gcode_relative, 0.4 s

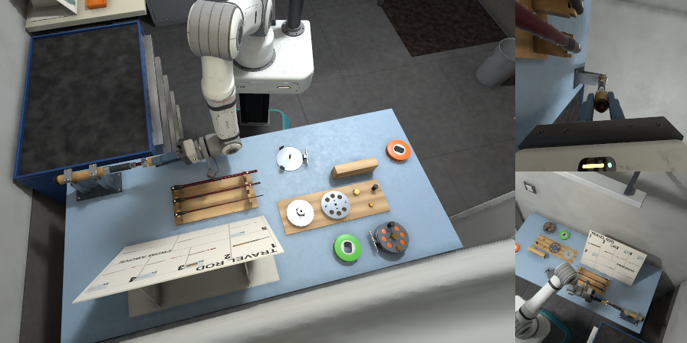R 499 -279 93, 33 -94 -2, 24 6 97, 24. Base. Camera 870 23 866, -41 0 -91, -1 100 1

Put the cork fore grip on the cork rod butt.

G91 G1 X2.0 Y-8.1 Z0.5 A0.0 B0.0 C0.0 S0.0
